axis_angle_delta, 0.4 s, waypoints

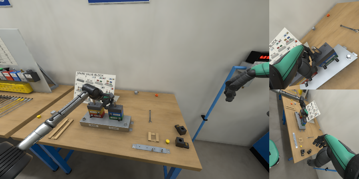R 269 -330 445, -1 0 -100, 87 50 -1, 62, tips 15 8 124, 21 85 125, 4 85 125, -13 85 122, -28 88 109. L 620 104 160, -1 1 -100, -92 40 1, 0, tips 16 -38 105, 19 -59 108, 6 -44 66, -9 -40 59, -21 -39 54. Base. Camera 114 -9 602, 85 -10 -52, -11 -99 1

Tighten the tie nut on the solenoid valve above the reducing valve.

right position: 0.0 -0.1 0.0; gripper: 6.2; thumb: 0.0 0.0 0.0; index: 0.0 0.0 0.0; middle: 0.0 0.0 0.0; ring: 0.0 0.0 0.0
left position: 0.0 -0.3 0.1; rotation: -0.03 -0.02 -1.00 16.9; thumb: 0.0 0.0 0.0; index: 0.0 -0.1 0.0; middle: 0.0 0.0 -0.1; ring: 0.0 0.0 0.0; little: 0.0 0.0 0.0
base: 0.0 0.0 0.0
